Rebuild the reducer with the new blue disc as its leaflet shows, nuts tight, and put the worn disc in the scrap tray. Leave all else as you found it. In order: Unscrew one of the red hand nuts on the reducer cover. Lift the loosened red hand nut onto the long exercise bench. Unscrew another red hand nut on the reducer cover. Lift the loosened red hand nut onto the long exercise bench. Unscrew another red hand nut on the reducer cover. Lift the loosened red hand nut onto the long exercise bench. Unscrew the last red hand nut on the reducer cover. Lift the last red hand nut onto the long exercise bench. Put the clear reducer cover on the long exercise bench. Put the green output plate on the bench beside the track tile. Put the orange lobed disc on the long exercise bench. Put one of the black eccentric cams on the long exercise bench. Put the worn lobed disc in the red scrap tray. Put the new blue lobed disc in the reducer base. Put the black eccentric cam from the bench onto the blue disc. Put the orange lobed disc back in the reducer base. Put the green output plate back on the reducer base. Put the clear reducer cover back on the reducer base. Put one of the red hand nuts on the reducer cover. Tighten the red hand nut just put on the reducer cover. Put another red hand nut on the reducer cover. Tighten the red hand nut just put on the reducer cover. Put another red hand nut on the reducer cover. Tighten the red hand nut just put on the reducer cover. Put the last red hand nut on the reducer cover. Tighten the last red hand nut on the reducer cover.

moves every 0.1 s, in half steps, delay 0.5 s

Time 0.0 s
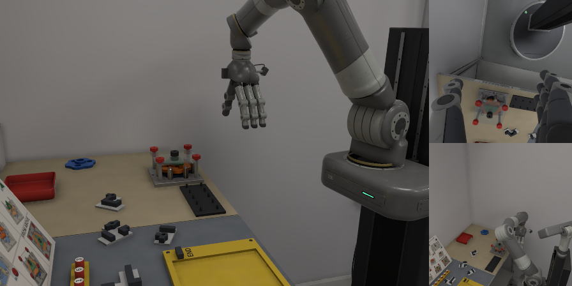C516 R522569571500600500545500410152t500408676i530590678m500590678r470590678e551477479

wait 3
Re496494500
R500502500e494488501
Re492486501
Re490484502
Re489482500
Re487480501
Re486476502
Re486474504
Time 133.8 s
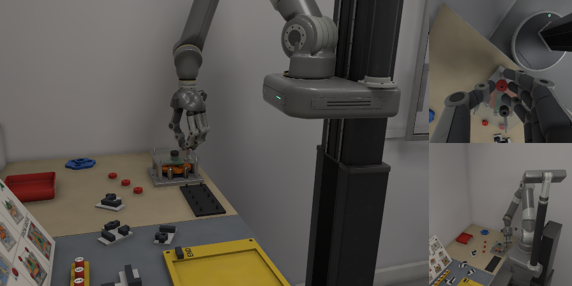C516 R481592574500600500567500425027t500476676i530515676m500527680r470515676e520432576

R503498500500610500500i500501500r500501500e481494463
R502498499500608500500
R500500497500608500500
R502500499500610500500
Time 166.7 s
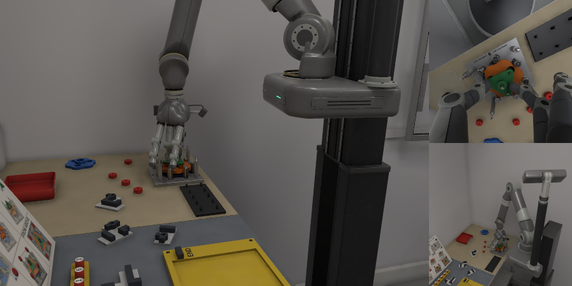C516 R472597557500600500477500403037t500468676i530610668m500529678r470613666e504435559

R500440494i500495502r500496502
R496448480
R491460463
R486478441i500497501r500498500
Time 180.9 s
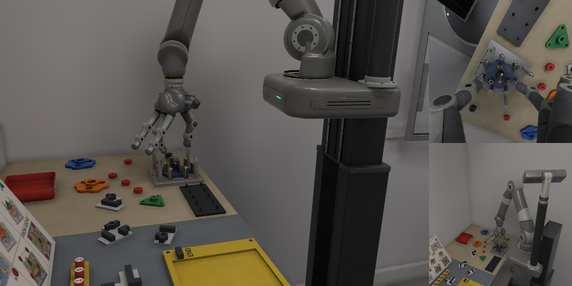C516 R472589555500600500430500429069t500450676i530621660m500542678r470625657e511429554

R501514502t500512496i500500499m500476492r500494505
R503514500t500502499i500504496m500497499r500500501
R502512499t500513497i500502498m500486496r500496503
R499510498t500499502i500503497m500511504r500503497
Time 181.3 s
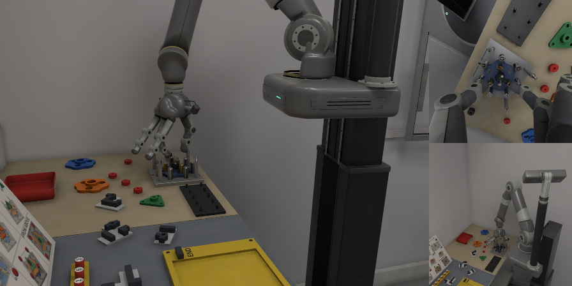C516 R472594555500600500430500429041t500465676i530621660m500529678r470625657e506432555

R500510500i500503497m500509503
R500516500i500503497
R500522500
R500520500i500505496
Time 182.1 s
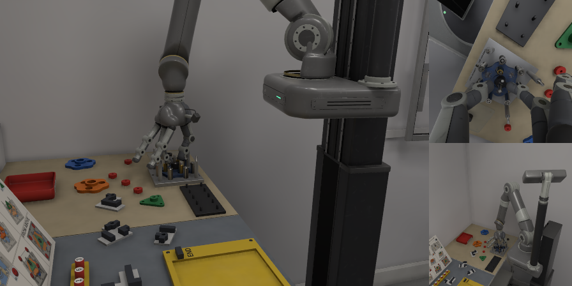C516 R472600555500600500430500429028t500473676i530616664m500524678r470624657e501437555

hold
Rt500504500m500496500
Rt500508500m500493500
Rt500503499i500501499m500495499r500499502
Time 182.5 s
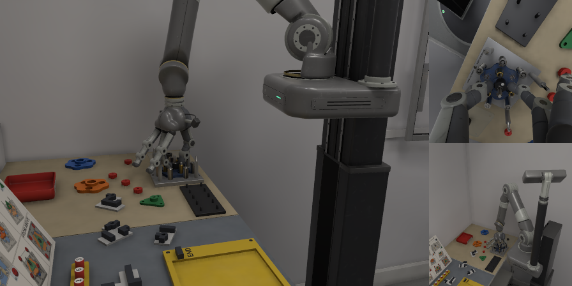C516 R472603555500600500430500429029t500473676i530620661m500525678r470624657e499438555

Rt500501500i500502498m500501500r500500501
Rt500504499i500501499m500493498r500498502
Rt500509497i500498502m500486495r500494505
R500498500t500512496i500494505m500480493r500491507
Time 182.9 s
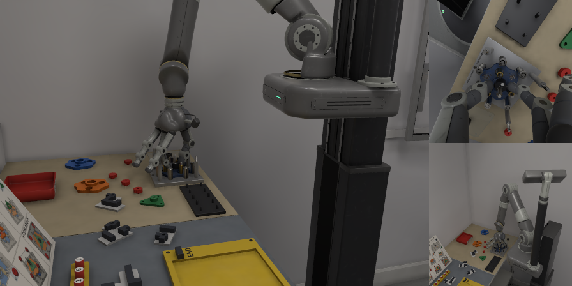C516 R472603555500600500430500429026t500474676i530623659m500524678r470624657e499438555

R500492500i500491507r500492506
R500482500t500512496i500491507r500495504
R500468500i500494504r500498501
R500458500i500497502r500499500
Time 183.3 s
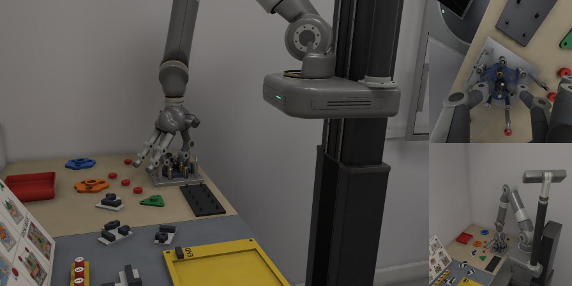C516 R472603555500600500430500429021t500477676i530621660m500521678r470620661e499438555

R501450502
R500448500i500496502r500495503
R494444502r500493504
R486442502500502500500
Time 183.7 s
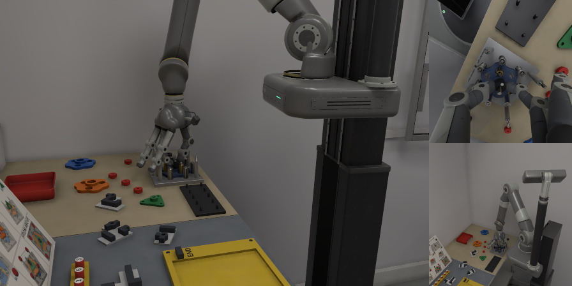C516 R472600555500600500430500429020t500477675i530611668m500520678r470609670e501437555

R464454505500506500500i500495503r500495503
R443472507499508498500i500494503r500496502
R421488513499510498500
R407498515500512500500
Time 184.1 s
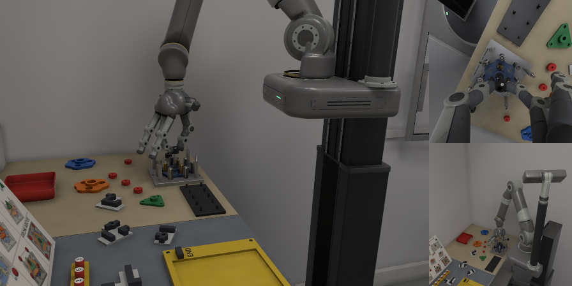C516 R472589555500600500430500429020t500478675i530607671m500520678r470606671e510430554

R398500514500512500500i500497501r500498501
R397500512500512500500
R398500517501514502500i500496501
R401502517501514502500
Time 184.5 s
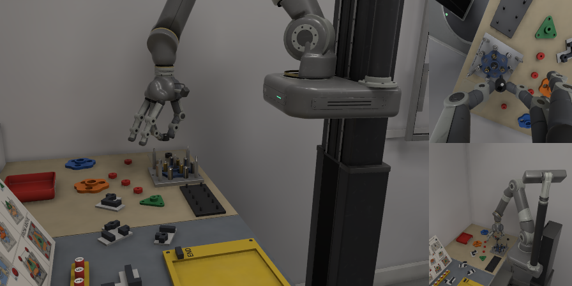C516 R460580557500600500426500433020t500478675i530600674m500520678r470599675e513427555

R404512514501512502500
R410526512500512503500
R431546509500510503500
R453564507
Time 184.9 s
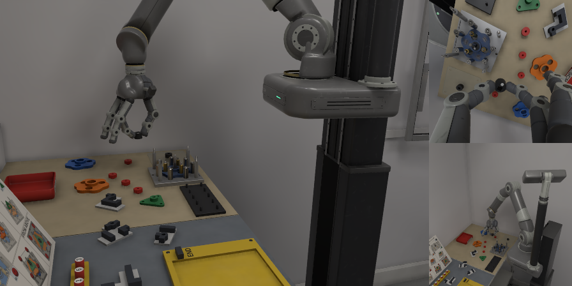C516 R440580559501600500420501440020t500478675i530597675m500520678r470597676e505434556

R474584504501502502500
R489594502
R498586501500500503500
R501566502
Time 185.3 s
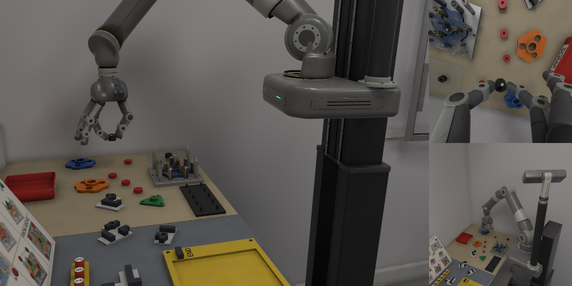C516 R418585563501600500414501449020t500478675i530594676m500520678r470597676e490449557

R503542500
R502522499
R502508499
hold
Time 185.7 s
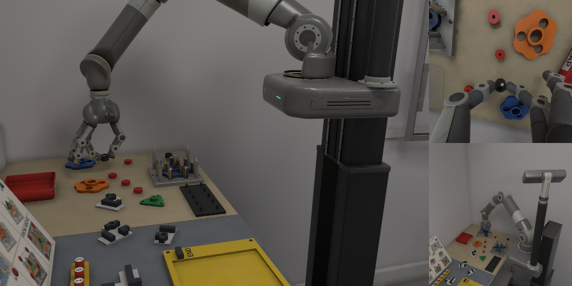C516 R414604563501600500414501450020t500478675i530594676m500520678r470597676e482463558

hold
hold
R500500500t500506498m500491497
Rt500501500m500499500
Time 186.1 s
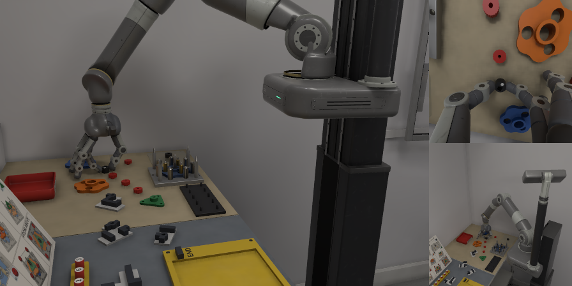C516 R414610563500600500414500449020t500478675i530594676m500520678r470597676e480467558

R500498500t500498500m500501500
R500496500t500497500m500502500
R500486500t500496500m500503500
R500470500t500492500i500509496m500508500r500508496
R500444500t500484500i500516492m500516500r500516491
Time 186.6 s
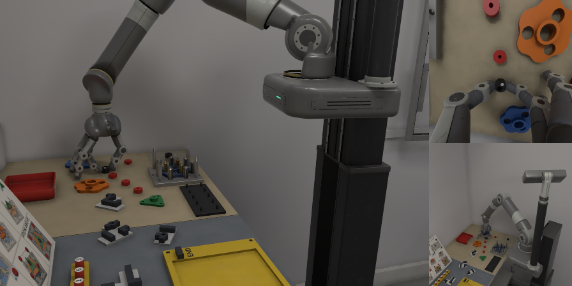C516 R415610563500600500414500449020t500477675i530594676m500521678r470597676e480467558

R503422500t500478500i500521488m500522500r500520487
R514412498500502500500t500477500i500519488m500522500r500516488
R530416498499504498500i500514490r500512490
R551436495500506497500i500509493m500508500r500508493
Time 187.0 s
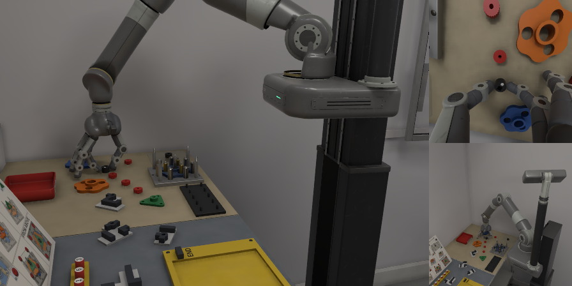C516 R415608563500600500414500449027t500474676i530594676m500524678r470597676e481465558

R573458492500508497500i500504496r500505496
R591482490499510498500r500503498
R603498490499512498500i500502498
R608506491502512499500i500503497
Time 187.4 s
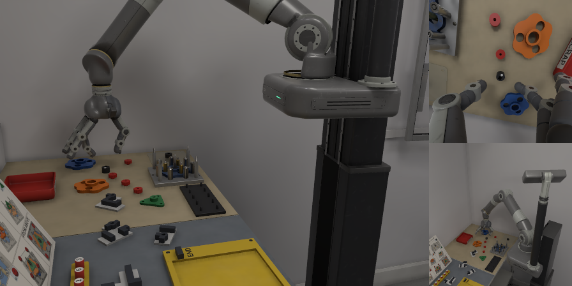C516 R416594563499600500414499450065t500455676i530615665m500544678r470616665e486455557

R607506489502512499500i500503497
R606506488499510498500i500505496
R603506490499510498500
R591504492500510497500
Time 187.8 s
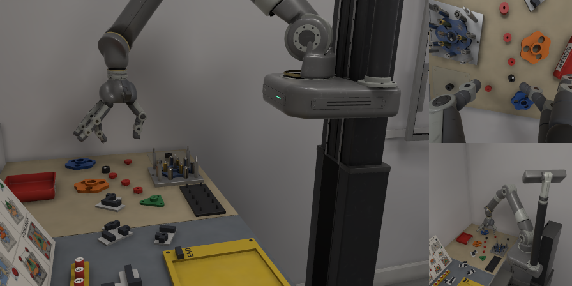C516 R434584561499600500410499456082t500446676i530621661m500551678r470625657e500438555

R572504491500508497500
R539502493
hold
R498500501
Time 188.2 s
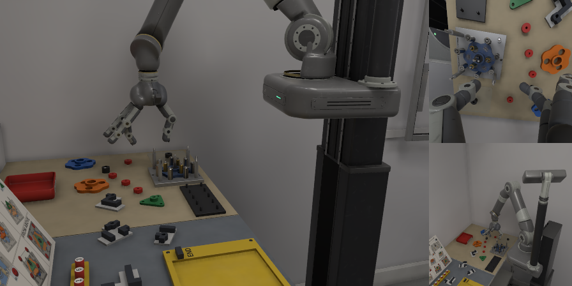C516 R455585559499600500407499463082t500446676i530620661m500551678r470625657e507431553

hold
R500504500
R500524500
R500546500
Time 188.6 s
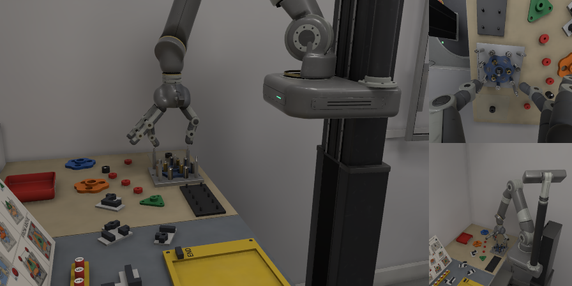C516 R470585557500600500405500468082t500446676i530623658m500551678r470624657e512427552

R500562500
R500568500
R500562500
R500546500
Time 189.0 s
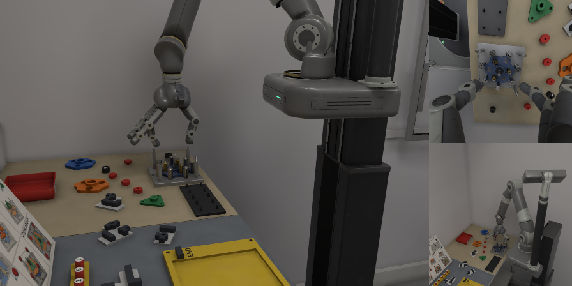C516 R470586558500600500405500468082t500446676i530623658m500551678r470624657e512427552

R500528500
R500516500
R500508500
hold
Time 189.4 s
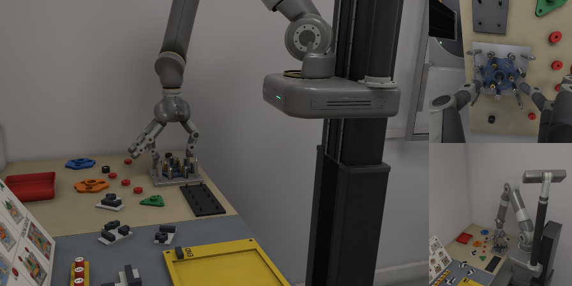C516 R470598558501600500405501468082t500446676i530623658m500551678r470624657e502436553

hold
Rt500508500i500501499
Rt500512500
Rt500512500
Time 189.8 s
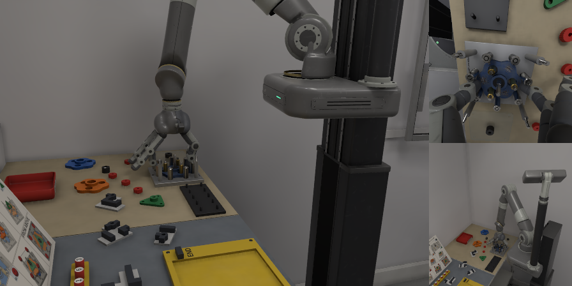C516 R470606558500600500405500468082t500446676i530623658m500551678r470624657e496442554

Rt500512500
Rt500501500i500501499m500493500
Rt500503499i500498501m500488499r500496503
Rt500504499i500495504m500487499r500493506
Rt500506499i500495504m500488499r500492506
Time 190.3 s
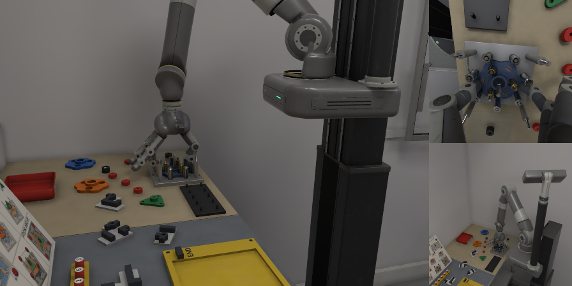C516 R470606558501600500405501468079t500450676i530623659m500552678r470624657e496442554

Rt500507499i500497503m500490499r500492506
Rt500508499i500498502m500489499r500492506
R500498500t500509499i500498502m500487499r500492505
R500490500t500510499i500496502m500486499r500492505
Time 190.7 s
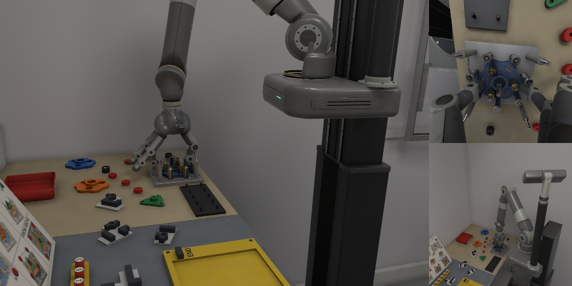C516 R470606558500600500405500468072t500452676i530617663m500547678r470621660e496441554

R500482500i500496503m500486498r500492505
R500478500i500495503r500492505
R500478500i500493504r500492505
R500480500i500497502r500494503
